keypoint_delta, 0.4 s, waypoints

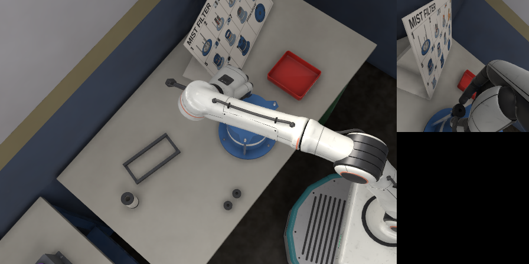R -24 1252 535, 2 100 0, 60 -1 80, 16, tips 22 40 177, 22 93 178, 9 62 105, -14 57 94, -30 56 84. Camera 2308, -9 95 31, 100 9 0

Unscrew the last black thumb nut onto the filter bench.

R500500500510501512490501487t500506499i501493499m500501500r500500500l500500500
